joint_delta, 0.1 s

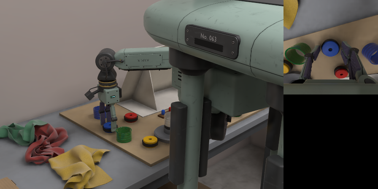R joints 48 98 -90 105 -83 88 -30, 715 43 39, 0 0 -100, 100 -4 0, 63. Torso joints 586. Base. Camera -424 534 613, 82 -45 -35, -49 -87 -2

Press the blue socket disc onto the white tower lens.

R500499498501498498500500 B500500500
